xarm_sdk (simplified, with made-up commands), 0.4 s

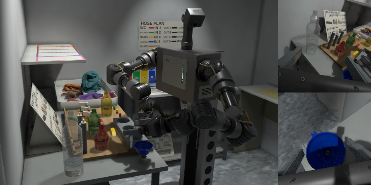R 469 220 83, 39 51 -77, 79 -61 0, 110. L 594 337 255, 46 -83 -31, -87 -49 0, 110. Base. Camera 1110 1188 695, -51 -81 -29, -85 53 2
right.set_servo_cartesian([468.6, 219.9, 82.5, 180.0, -39.9, 52.2])
right.set_gripper_position(850)
left.set_servo_cartesian([593.9, 336.8, 254.6, 180.0, -71.9, -60.8])
left.set_gripper_position(850)
base.move(0.0, 0.0, 0.0)

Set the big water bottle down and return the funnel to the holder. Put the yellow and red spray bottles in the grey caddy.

right.set_servo_cartesian([467.8, 218.1, 86.3, 180.0, -39.9, 52.2])
